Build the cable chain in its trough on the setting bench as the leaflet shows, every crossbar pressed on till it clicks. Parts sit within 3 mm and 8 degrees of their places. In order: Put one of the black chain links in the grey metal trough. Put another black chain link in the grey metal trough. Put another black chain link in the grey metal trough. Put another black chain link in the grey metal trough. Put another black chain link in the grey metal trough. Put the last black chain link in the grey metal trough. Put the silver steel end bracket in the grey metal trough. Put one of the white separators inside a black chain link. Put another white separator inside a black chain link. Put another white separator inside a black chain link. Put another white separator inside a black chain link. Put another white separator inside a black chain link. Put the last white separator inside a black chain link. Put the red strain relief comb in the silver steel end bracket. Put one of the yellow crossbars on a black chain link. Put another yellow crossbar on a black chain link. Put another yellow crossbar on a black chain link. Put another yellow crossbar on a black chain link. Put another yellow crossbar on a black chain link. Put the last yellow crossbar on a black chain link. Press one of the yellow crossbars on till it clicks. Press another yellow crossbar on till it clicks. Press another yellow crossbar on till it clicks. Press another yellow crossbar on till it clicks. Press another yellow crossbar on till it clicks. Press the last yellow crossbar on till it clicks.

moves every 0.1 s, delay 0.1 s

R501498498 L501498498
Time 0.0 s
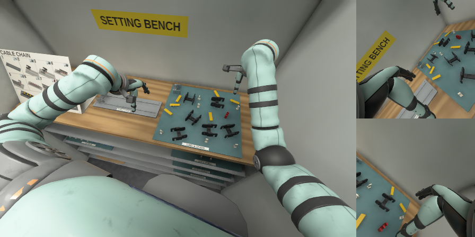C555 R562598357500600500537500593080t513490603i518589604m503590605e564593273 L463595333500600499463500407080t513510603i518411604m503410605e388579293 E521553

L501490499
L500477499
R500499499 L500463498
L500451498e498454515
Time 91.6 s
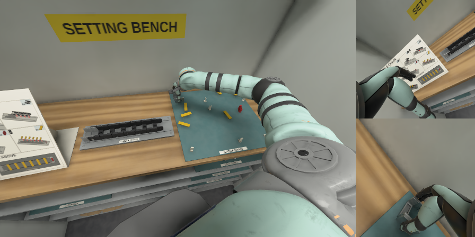C551 R504628386500600500469500595053t513506605i517572606m504572605e575568327 L391570247500600499549499413080t513510603i518411604m503410605e382547158 E471547

Rt500518499i500492500m500495499
Rt501530495i500483498m500490498
Rt502534493i500480497m500488498
R500491499t502534492i500478496m500486497
R500479499
R497467499500497500500e502481503
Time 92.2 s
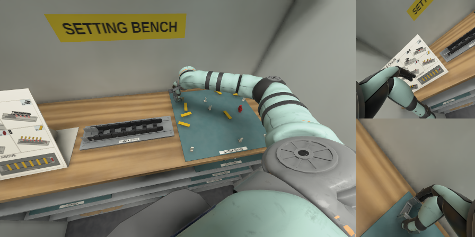C552 R504624386500600501469500595050t513508605i518571605m504571605e575566327 L391570247500600499549499413080t513510603i518411604m503410605e382547158 E471547

R490458497500492500500t503534491m500486497
R478463491500483500500
R462481484499473500500
R462494477499466500500
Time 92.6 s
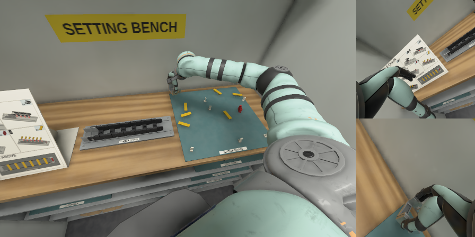C551 R496611383500600500451500587050t513508605i518571605m504571605e575560329 L391570247500600499549499413080t513510603i518411604m503410605e382547159 E471547

R477498470500463500500
R492499467500463500500t502533492
R499498469500462501500t502532493i499480497m500487498
R502498472499462501500t502530493i499481497
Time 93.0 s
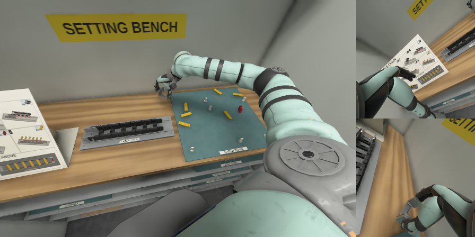C551 R487611369501600501409500540050t513508605i518571605m503571605e574561329 L391570247500600499549499413080t513510603i518411604m503410605e382547158 E471547

R503499475499463500500t502529494m500488498
R502500477499462500500i500482498
R502499479499462500500
R502499479499462500500
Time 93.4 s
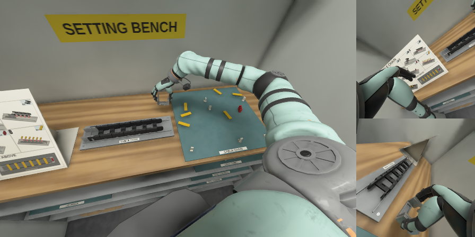C551 R487611360500600501400500491050t514508605i517571605m503571605e574563328 L391570248500600499549499413080t513510603i518411604m503410605e382547158 E471547

R503499479499462500500
R503499480499462499500
R502499481500463499500t501531493i499481497
R502499481500463500500
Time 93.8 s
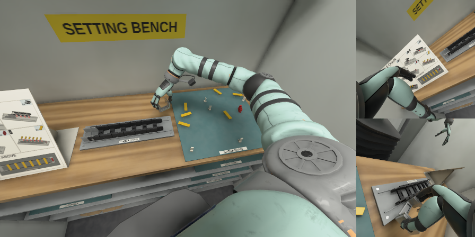C551 R488611351500600501426500432050t514508605i517571605m503571605e565566330 L391570247500600499549499413080t513510603i518411604m503410605e382547158 E471547

R502498481500462499500
R502499481500462499500
R502500481500462499500
R503503482500464499500
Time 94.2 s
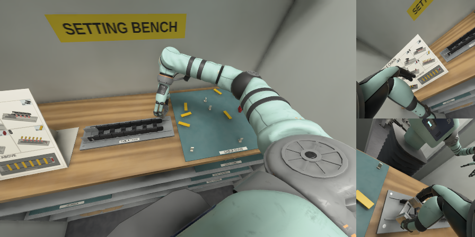C551 R489611342499600501476501403050t513508605i517571605m503571605e555566332 L391570247500600499549499413080t513510603i518411604m503410605e382547158 E471547

R503507485500467499500
R502510490500473499500t501530494
R501512496500482499500
R501509499500490499500
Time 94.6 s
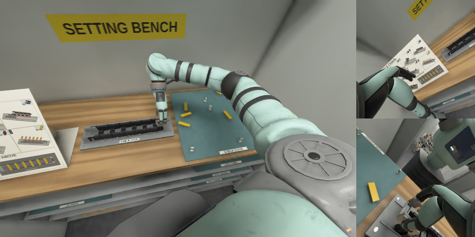C551 R489616338500600500516501401050t513508605i517571605m503571605e548567332 L391570247500600499549499413080t513510603i518411604m503410605e382547158 E471547

R502504499
hold
hold
hold
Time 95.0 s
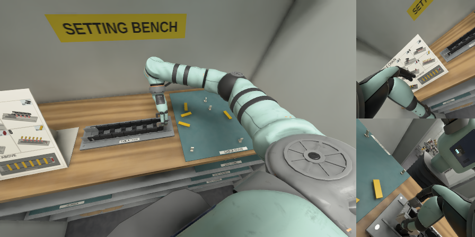C551 R489617338500600500519500402050t513508605i517571605m503571605e547567332 L391570247500600499549499413080t513510603i518411604m503410605e382547158 E471547

hold
Rt500530493m501488497
R501500500500499502500
R502502500499499503500
R502503499
R501504499500500501500t501532493
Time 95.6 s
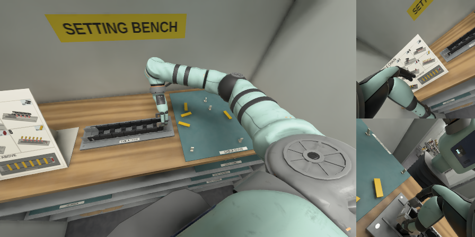C551 R489618338498600500520500402050t512507604i517571605m504571605e548568331 L391570247500600499549499413080t513510603i518411604m503410605e382547158 E471547

R501503499
R501503499
R501503499t502531494
R501503499
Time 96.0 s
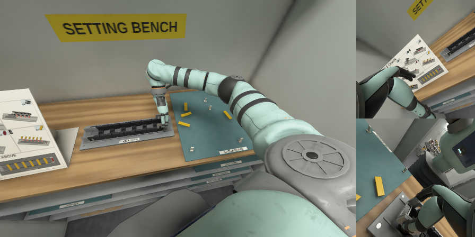C551 R489621338497600500520500402050t511508604i517571605m504571605e548570331 L391570247500600499549499413080t513510603i518411604m503410605e382547158 E471547

R501503499
R501503500
R501503500
R501503499t503532494
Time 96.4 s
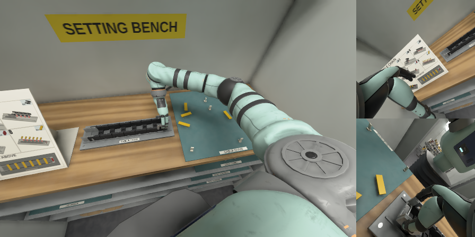C551 R489622338497600500520500402051t511507604i517570605m504571605e547572331 L391570247500600499549499413080t513510603i518411604m503410605e382547158 E471547

R501503499
R501503499
R501503499
R501503500t503533493i500480497m500487498
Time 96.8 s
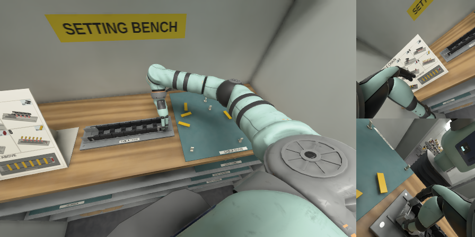C551 R489625338497600500520500402050t512507605i517571605m504571605e547573330 L391570247500600499549499413080t513510603i518411604m503410605e382547158 E471547

R501503500
R501503499t504534492
hold
hold
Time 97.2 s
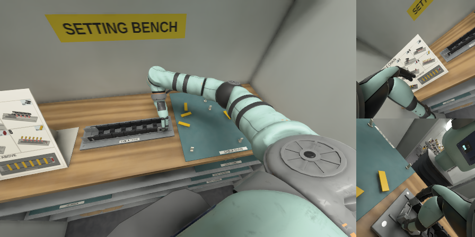C551 R489627339497600500520500402050t513507605i517570605m503571605e547574330 L391570247500600499549499413080t513510603i518411604m503410605e382547158 E471547

Rt502532493i500481497
Rt501516498i500491499m500494499
Rt499500500i500500501m500500501
Rt500499500i500501500m500501500
R501498499t500499500i500501500m500502500
R501497500t500499500i500502500m500502500
R501496500t500498500i500503500m500503500
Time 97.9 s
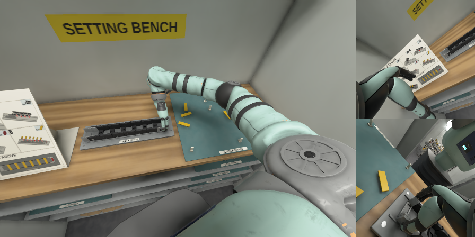C551 R489627338497600500520500402055t513504604i517573605m503573606e547574330 L391570247500600499549499413080t513510603i518411604m503410605e382547158 E471547

R501491499t500492500i500509500m500508500
R502486499
R502483500t500495500i500504500
R501483500t500499500
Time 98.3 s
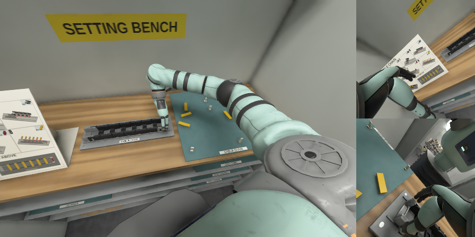C551 R489622338497600500520500402070t513497604i517581606m503580606e548571331 L391570247500600499549499413080t513510603i518411604m503410605e382547158 E471547

R501489499t500501500
hold
hold
hold
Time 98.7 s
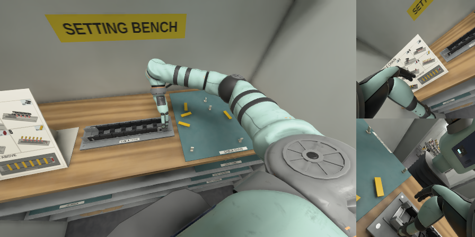C551 R489619338497600500520500402070t513498605i517581606m503581606e548569331 L391570247500600499549499413080t513510603i518411604m503410605e382547158 E471547

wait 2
Rt500499500i500501500m500495499
Rt500496500i498504500m500477493
Rt500494500i497507499m501464478
Rt500493499i496506498m502465465
Rm501479466
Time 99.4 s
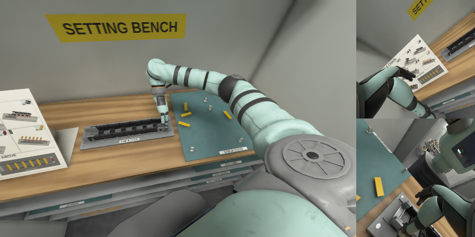C551 R489619338497600500520500402065t513494604i516586605m504558597e548569331 L391570247500600499549499413080t513510603i518411604m503410605e382547158 E471547

hold
hold
Rm500499497
R501497500t500502501i500497501
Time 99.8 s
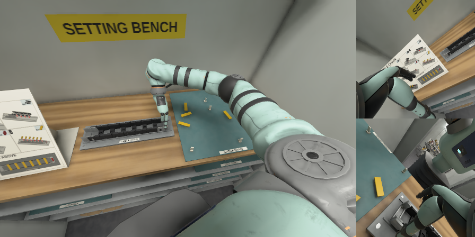C551 R489619338497600500520500402059t513490603i513586605m505537564e548569331 L391570247500600499549499413080t513510603i518411604m503410605e382547158 E471547

R503490502t500508501i500491500
R509484502500502500500t500511501i500489500
R523488489500505499500t500511500i500491499
R537495472500507499500t500509500i500490500
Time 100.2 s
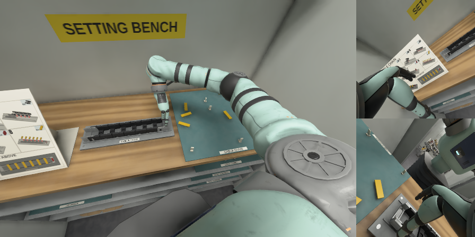C551 R492615339497600500518501402045t513498606i513575605m505537563e555566332 L391570247500600499549499413080t513510603i518411604m503410605e383547158 E471547

R544498459500509499500t500507499i500488500
R545499452499511499500t500510500i500488500
R541499452498510499500t500510500i500488500
R536500457498508499500t500509500
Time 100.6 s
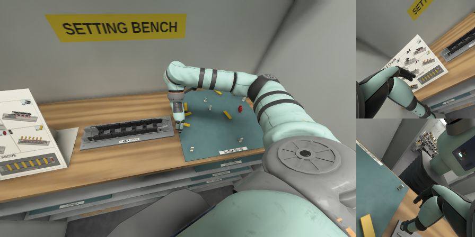C551 R508614323498600502506502400030t513507605i513564605m505537563e574567328 L391570247500600499549499413080t513510603i518411604m503410605e382547158 E471547

R526503468499506499500t500509500
R517506480499504499500t500510500i500496500
R508504490t500502500
Rt500504499i500493498m500500498
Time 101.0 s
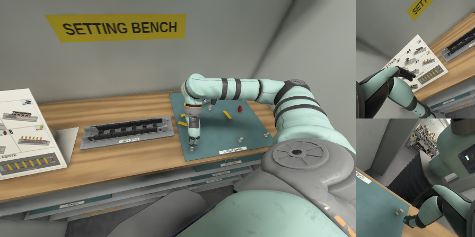C551 R520616309500600501496501400013t513520605i513555606m505536563e589566321 L391570248500600499549499413080t513510603i518411604m503410605e382547159 E471547

R501499499t500503500i500499500m501500500
R501499499t500503500i500499500
Rt500505499i500496499m500500499
Rt500501500i500501500m499500500
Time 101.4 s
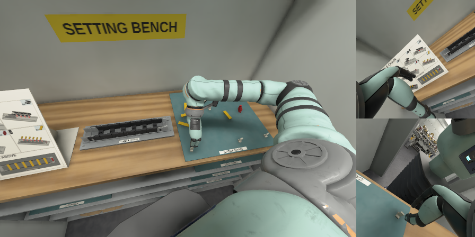C551 R520616308500600500496500400009t513522605i513553605m506536562e589566321 L391570248500600499549499413080t513510603i518411604m503410605e382547159 E471547

Rt500502500
R501500499m500500501
hold
hold
